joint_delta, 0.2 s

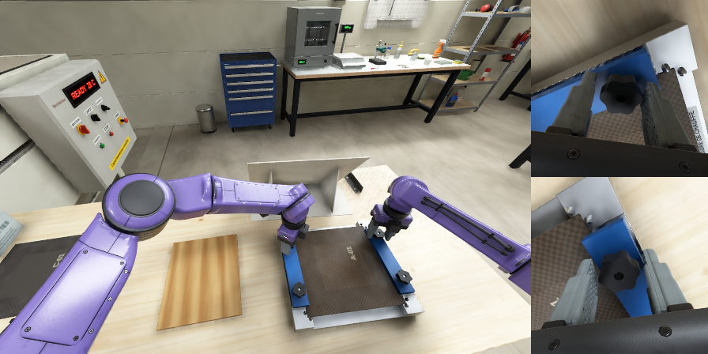R joints 55 73 119 100 -67 -104 -110, 482 -406 75, 0 0 -100, -22 -97 0, 47. L joints 105 -8 59 75 94 76 109, 465 -101 76, 0 0 -100, 85 -53 0, 47. Torso joints 807. Base. Camera 134 -5 670, 74 -4 -67, -6 -100 0

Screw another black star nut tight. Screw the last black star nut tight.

R483499520502497496209500 L504502499505503498794500 T499 B500500500
